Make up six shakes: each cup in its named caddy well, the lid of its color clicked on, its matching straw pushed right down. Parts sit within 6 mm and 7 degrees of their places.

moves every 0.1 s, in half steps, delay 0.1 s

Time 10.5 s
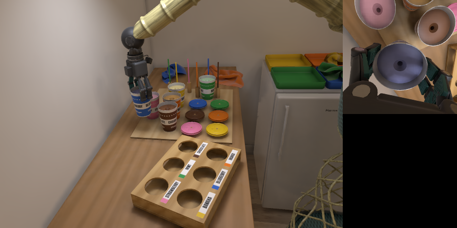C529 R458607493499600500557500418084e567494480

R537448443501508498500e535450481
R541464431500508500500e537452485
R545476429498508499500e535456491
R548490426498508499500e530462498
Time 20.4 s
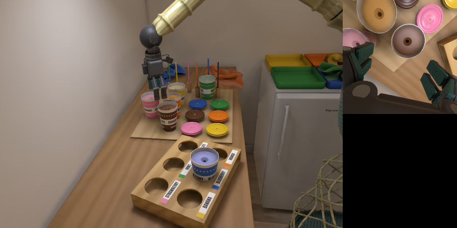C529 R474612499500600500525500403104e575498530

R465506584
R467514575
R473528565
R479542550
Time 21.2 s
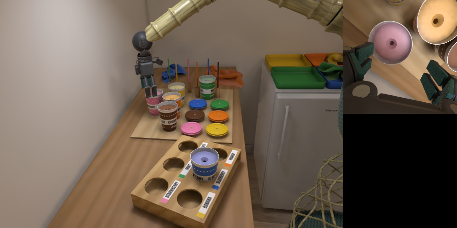C529 R464625523500600500525500403104e570514537

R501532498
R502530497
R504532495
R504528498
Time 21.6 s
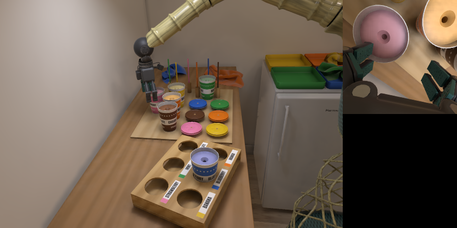C529 R463629523499600502525502403105e569515536

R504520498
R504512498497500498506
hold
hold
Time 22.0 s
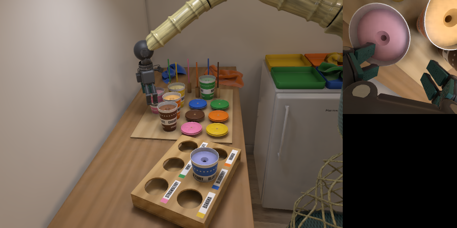C529 R464631523500600502526502403104e568516536

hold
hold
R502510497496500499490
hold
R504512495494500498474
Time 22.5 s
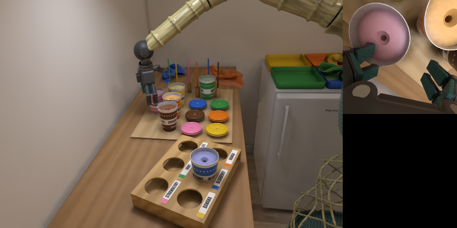C529 R463631523499600503526503403100e568516535

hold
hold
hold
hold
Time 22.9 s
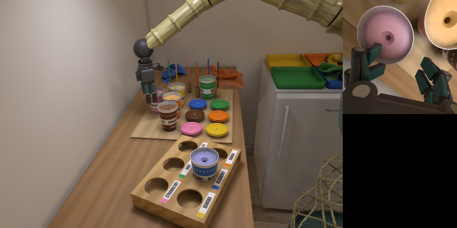C529 R463629524499600504526504403082e568515535

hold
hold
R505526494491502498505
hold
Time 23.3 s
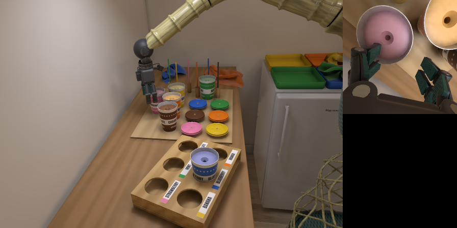C529 R463629523499600504526504403084e568515535

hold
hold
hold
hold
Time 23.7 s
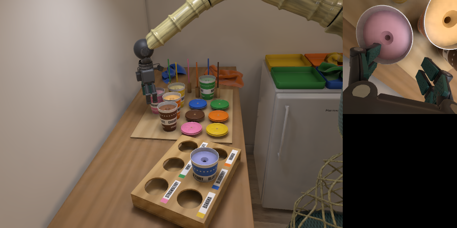C529 R463629523499600504526505403085e568515535

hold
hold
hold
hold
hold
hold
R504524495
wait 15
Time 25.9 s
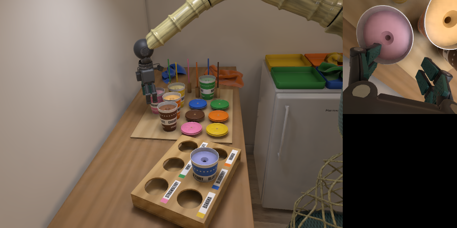C529 R463629524499600504526504403084e568515535

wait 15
R505522494
R505520494
R505516494
R505510494
R504504495
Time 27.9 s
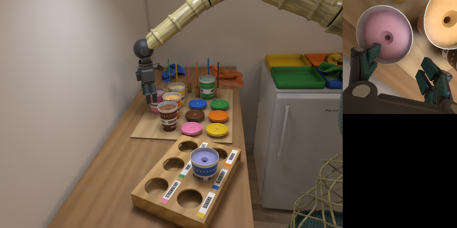C529 R463629523499600503526504403084e569514535

R504496495
R502486497
R502474501
R501468498
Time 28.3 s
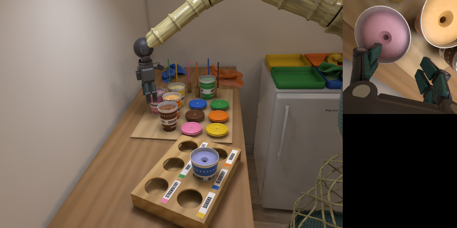C529 R464627523500600501525501403081e570513536

R501468498
R501468498
R501470498e509488507
R501472498
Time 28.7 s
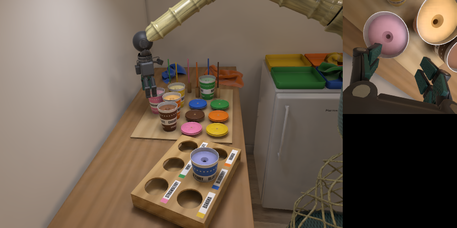C529 R464620523500600500525500403081e572510537

R500476500
R498482499
R498490499
R500496500
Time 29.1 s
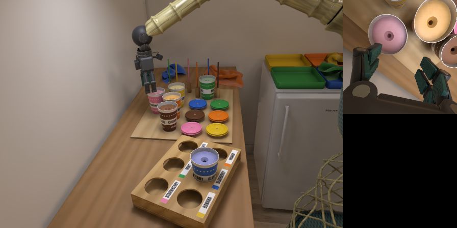C529 R464615523500600500525500403081e573508537

hold
hold
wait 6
R502500501
R503502502500504500504
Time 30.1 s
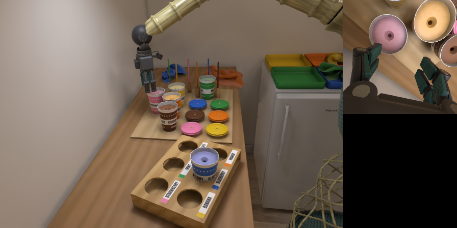C529 R464615523500600500525500403081e573508537

R505502506500510500500
R506502512500514500508
R508502516500518500500
R511504519500522500506
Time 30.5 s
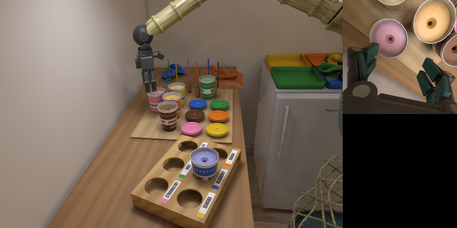C529 R465616525500600500515500401089e573507538

R513506523500526500500
R513506525500528500505
R514506524500526500500
R511504521500522500504
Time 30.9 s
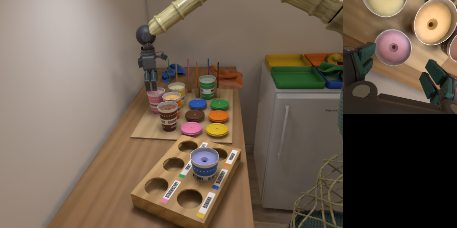C529 R468618531500600500495500400100e575505539

R509502517500518500500
R507502513500516500500
R507500508500510500500
R505500504500506500500
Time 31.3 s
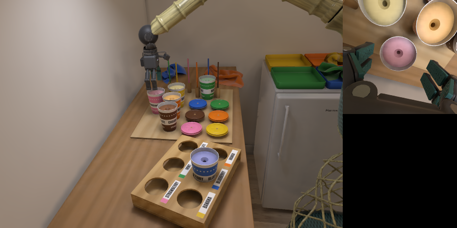C529 R470618534500600500484500401103e576504540

hold
R500500500
hold
hold
R500504500
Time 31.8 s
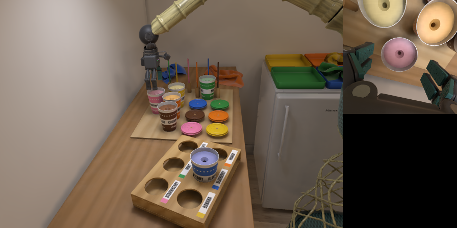C529 R470618534500600500482500402103e576504540

R500508500
R500514500
R500520500
R500528500e494516505
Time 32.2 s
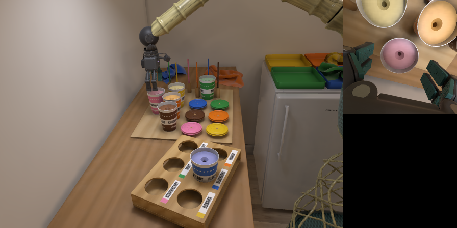C529 R470621534500600500482500402103e575506540

R500532500e492520507
R502536501e492520504
R501536498e492518501
R501530498
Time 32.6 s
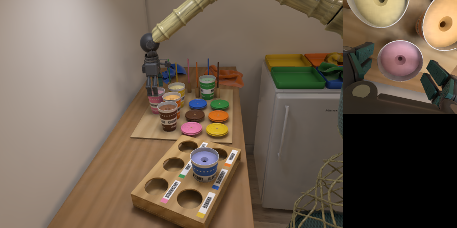C529 R470629534500600500482500402103e574510540

R501522498
R501514498
R500508500
R500504500
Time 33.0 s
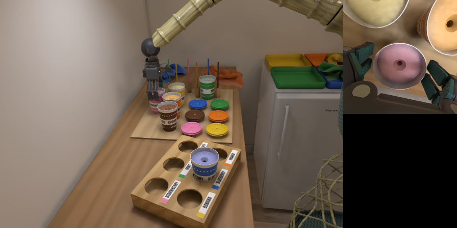C529 R470633534500600500482500402103e573512540

hold
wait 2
R500498500500500500477
hold
hold
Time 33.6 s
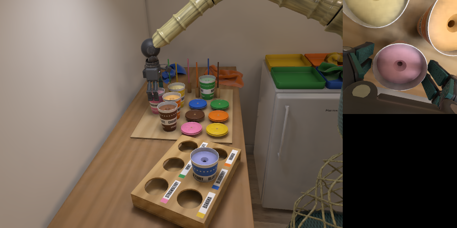C529 R470633534500600500482500402100e572512540

hold
hold
hold
R501500498500500500493
R501500498500500500504
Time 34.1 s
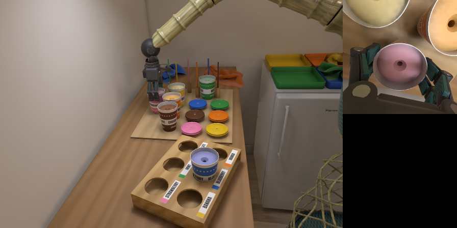C529 R470633534500600500482500402085e572512540

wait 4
R500494500
R500488500
R500474500
R501462498
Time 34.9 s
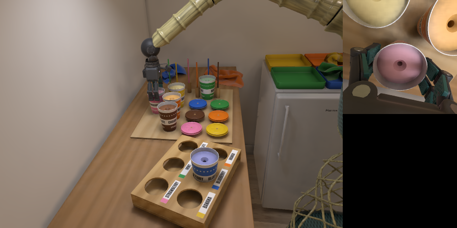C529 R470632535500600500482500402085e573511540

R501448498
R501440498
R500430500e519468502
R501422498e522468502
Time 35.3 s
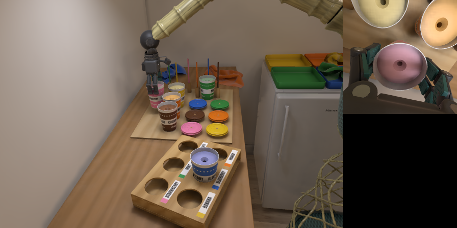C529 R470620534500600500482500402085e577504540

R500412497e522464497
R501410493e521462493
R500416477500498500500e518462486
R502428456500496500500e513464477
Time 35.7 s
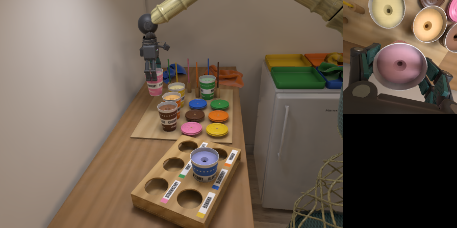C529 R470604534500600500482500402085e580498540

R502450433501494498500e505470468
R503470418501494498500e497476465
R503488411500492500500
R504494410499492502500
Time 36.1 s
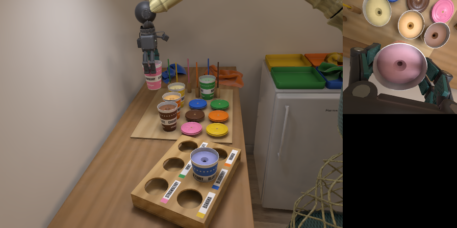C529 R471593518500600500487501401085e581490531

R506496411500492500500
R504496410500492500500
R503496408500492500500e489494461
R504498410500492500500
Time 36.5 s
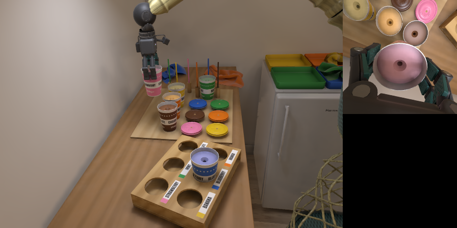C529 R471593499500600501493501400085e579488522

R506498411498492499500
R505496412498492499500
R504496410500492500500
R504498410499492502500
